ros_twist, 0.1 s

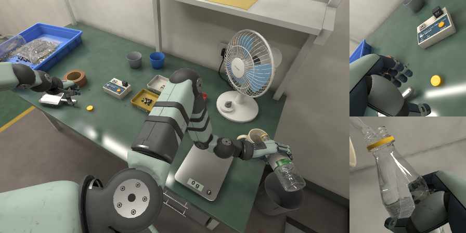R 154 -682 893, -47 -64 -60, 8 -71 70, 46, tips 15 10 104, 17 68 105, 4 69 105, -10 71 102. L 610 13 901, 0 0 -100, -97 25 0, 50, tips 13 -8 104, 18 -71 105, 3 -71 105, -11 -71 102. Camera -41 -259 1485, 61 -16 -78, -24 -97 1

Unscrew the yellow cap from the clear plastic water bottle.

right_twist: {linear: {x: 0.006, y: -0.001, z: 0.015}, angular: {x: 0.01, y: 0.16, z: 0.00}}
right_gripper: {position: 0.031}
right_thumb: {thumb_x: 0.000, thumb_y: 0.000, thumb_z: 0.000}
right_index: {index_x: 0.000, index_y: 0.000, index_z: 0.000}
right_middle: {middle_x: 0.000, middle_y: 0.000, middle_z: 0.000}
right_ring: {ring_x: 0.000, ring_y: 0.000, ring_z: 0.000}
left_twist: {linear: {x: 0.000, y: 0.000, z: 0.000}, angular: {x: 0.00, y: 0.00, z: 0.00}}
left_gripper: {position: 0.050}
left_thumb: {thumb_x: 0.000, thumb_y: 0.000, thumb_z: 0.000}
left_index: {index_x: 0.000, index_y: 0.000, index_z: 0.000}
left_middle: {middle_x: 0.000, middle_y: 0.000, middle_z: 0.000}
left_ring: {ring_x: 0.000, ring_y: 0.000, ring_z: 0.000}
